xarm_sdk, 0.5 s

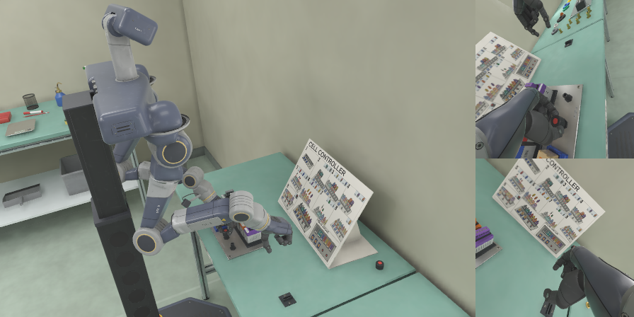R 329 -319 143, 0 0 -100, 100 9 0, 26, tips 15 19 124, 15 75 126, 6 43 74, -10 40 66, -21 39 60. L 246 -56 42, 2 1 -100, -65 76 -1, 11, tips 14 -28 125, 17 -62 125, 7 -44 70, -10 -42 62, -21 -40 57. Base. Camera -68 -1171 986, 29 82 -49, 92 -38 -9
right.set_servo_cartesian([328.8, -319.0, 143.4, -179.9, -0.2, 95.1])
right.set_gripper_position(226)
right.move_thumb(14.7, 18.7, 124.4)
right.move_index(15.2, 75.5, 125.7)
right.move_middle(5.8, 43.1, 73.8)
right.move_ring(-9.9, 39.9, 66.1)
right.move_little(-21.2, 38.9, 59.7)
left.set_servo_cartesian([245.6, -55.8, 42.0, -179.5, 1.2, -139.7])
left.set_gripper_position(94)
left.move_thumb(14.3, -27.6, 124.9)
left.move_index(16.5, -61.9, 125.2)
left.move_middle(6.6, -44.4, 70.3)
left.move_ring(-9.7, -41.7, 62.5)
left.move_little(-20.8, -40.3, 56.6)
base.move(0.0, 0.0, 0.0)

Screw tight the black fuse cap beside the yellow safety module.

right.set_servo_cartesian([328.9, -319.0, 143.4, -179.8, -0.2, 95.1])
right.move_thumb(14.8, 19.0, 124.7)
right.move_index(15.1, 75.0, 125.8)
right.move_middle(5.7, 43.3, 74.1)
right.move_ring(-9.9, 39.8, 66.0)
right.move_little(-21.0, 38.8, 59.8)
left.set_servo_cartesian([246.3, -55.6, 41.9, -179.5, 1.2, -139.7])
left.set_gripper_position(105)
left.move_thumb(11.3, -25.6, 124.9)
left.move_index(20.0, -65.6, 125.0)
left.move_middle(6.6, -44.4, 70.4)
left.move_ring(-9.7, -41.6, 62.1)
left.move_little(-20.5, -40.4, 56.7)
base.move(0.1, 0.0, 0.0)
